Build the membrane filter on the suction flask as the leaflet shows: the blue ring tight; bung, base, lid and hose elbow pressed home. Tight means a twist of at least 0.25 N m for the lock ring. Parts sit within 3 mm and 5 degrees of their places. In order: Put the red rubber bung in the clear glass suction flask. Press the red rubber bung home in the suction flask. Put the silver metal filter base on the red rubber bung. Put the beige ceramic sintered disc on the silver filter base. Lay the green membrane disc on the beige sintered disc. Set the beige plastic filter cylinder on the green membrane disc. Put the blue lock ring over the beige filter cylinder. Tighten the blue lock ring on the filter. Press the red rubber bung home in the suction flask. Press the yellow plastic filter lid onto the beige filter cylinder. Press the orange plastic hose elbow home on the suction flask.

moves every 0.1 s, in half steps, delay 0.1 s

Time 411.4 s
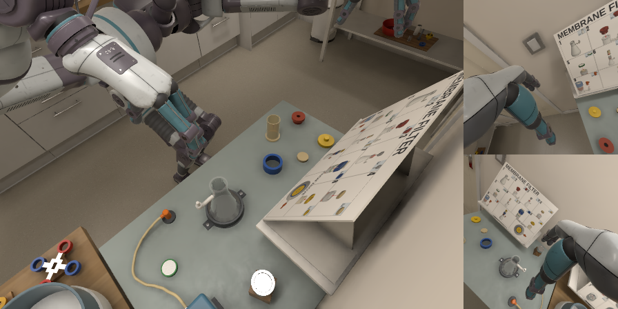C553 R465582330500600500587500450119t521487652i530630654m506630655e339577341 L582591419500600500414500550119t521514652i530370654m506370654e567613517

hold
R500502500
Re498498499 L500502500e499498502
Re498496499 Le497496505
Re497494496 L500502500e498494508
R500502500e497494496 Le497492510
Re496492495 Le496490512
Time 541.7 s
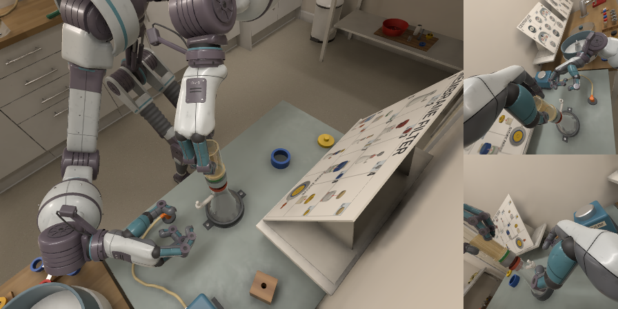C553 R462638311569526568570499429028t524524633i525591635m508554592e351676380 L479603332503600498510501599036t521471653i530416655m506414655e534554461

Lt500493499
Lt500495499i500502499
Lt500496499
L499502497m500503499
hold
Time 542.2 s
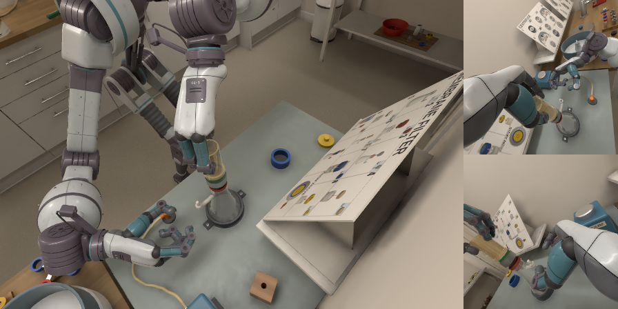C553 R462638311569526568570499429028t524524633i525591635m508554592e351676380 L479603332503600498510501599036t521472653i530417654m506414655e534554461

L500504500t500493499m500503499
L500504500t500492499i499503500m500504499
hold
L500502500
Lt500494499i500503499
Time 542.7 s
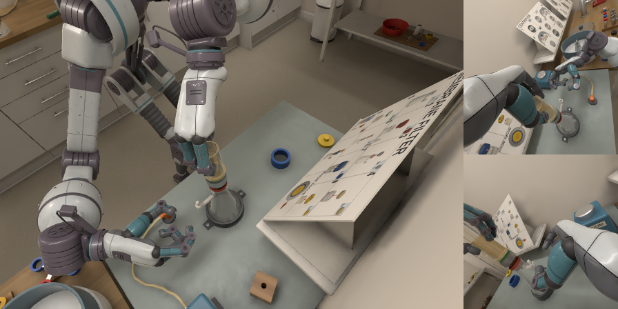C553 R462638311569526568570499429028t524524633i525591635m508554592e351676380 L479604332503600498510501599036t521471653i529416655m505414655e534555461

L500502500t500495499i500502499
L500502500t500496500m501503499
L502504501i500501500
L502504501t500495499
hold
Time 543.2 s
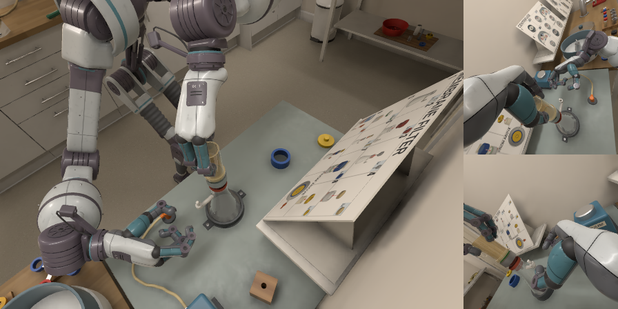C553 R462638311569526568570499429028t524524633i525591635m508554592e351676380 L479605332503600498510501599037t521472654i529416655m506414655e534555461

L500502500t500496499
L500502500e498494499
L500504500
Lt500495499i500502499
L498506499
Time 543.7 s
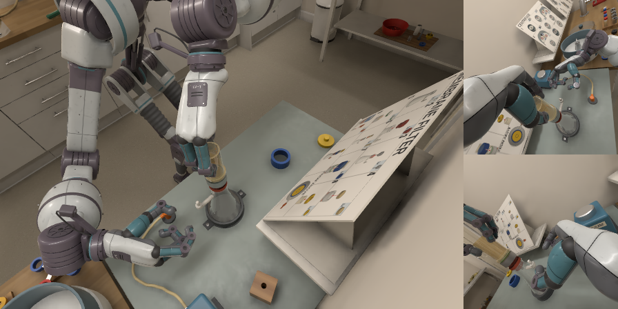C553 R462638311569526568570499429028t524524633i525591635m508554592e352675380 L480605332503600498510501599037t521472653i530416655m506414655e534554461

L500500500t500493499i500503499
Lm500504499
hold
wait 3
L499500497t500495499i500502500m500503499
Lt500499500i500501500m500501500
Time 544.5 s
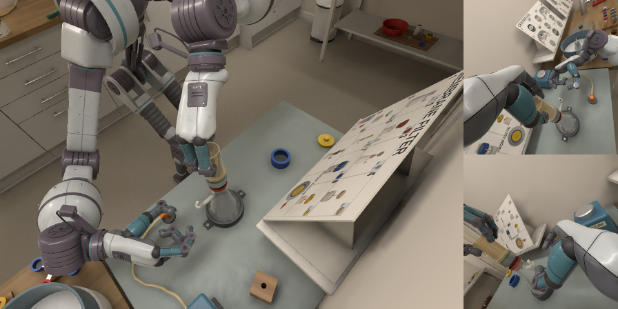C553 R462638311569526568570499429028t524524633i525591635m508554592e351675380 L480605332503600498510501599036t521471653i530417654m506414655e534555461

Lt500501500i500499500m500499500
hold
Lt500501500i500499500m500499500
Lt500501500i500498500m500499500
Lt500504500i500496500m500496500
Lt500507500i500491500m500493500
Lt500509500i500489500m500490500
